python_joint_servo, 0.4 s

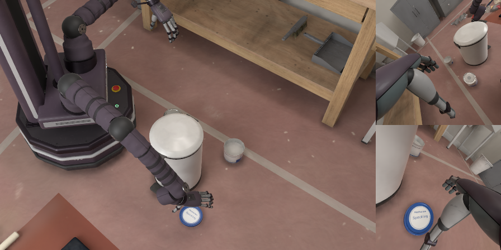R joints 51 63 1 61 46 31 -105, 534 -602 113, 4 1 -100, 98 21 4, 114, tips 15 -46 124, 21 133 124, 4 129 126, -12 123 123, -34 123 110. L joints 52 73 113 109 98 -86 -172, 480 101 573, 0 0 -100, -64 76 0, 114, tips 15 25 137, 21 -109 141, 4 -109 140, -13 -110 136, -28 -111 118. Torso joints 5. Camera 400 -1476 1931, 8 59 -80, 99 -13 0
right.servo_j([0.887, 1.093, 0.022, 1.071, 0.800, 0.546, -1.825])
right.gripper.move(0.114)
right.move_thumb(0.015, -0.046, 0.124)
right.move_index(0.021, 0.133, 0.124)
right.move_middle(0.004, 0.129, 0.126)
right.move_ring(-0.012, 0.123, 0.123)
right.move_little(-0.034, 0.123, 0.110)
left.servo_j([0.915, 1.281, 1.973, 1.904, 1.708, -1.502, -3.010])
left.gripper.move(0.114)
left.move_thumb(0.015, 0.025, 0.137)
left.move_index(0.021, -0.109, 0.141)
left.move_middle(0.004, -0.109, 0.140)
left.move_ring(-0.013, -0.110, 0.136)
left.move_little(-0.028, -0.111, 0.118)
torso.move(0.005)

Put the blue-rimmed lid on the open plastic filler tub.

right.servo_j([0.898, 1.140, 0.031, 1.031, 0.797, 0.543, -1.835])
right.move_thumb(0.016, -0.035, 0.131)
right.move_index(0.021, 0.121, 0.133)
right.move_middle(0.004, 0.121, 0.134)
right.move_ring(-0.012, 0.121, 0.129)
right.move_little(-0.029, 0.122, 0.111)
left.move_thumb(0.015, 0.024, 0.137)
left.move_middle(0.004, -0.110, 0.140)
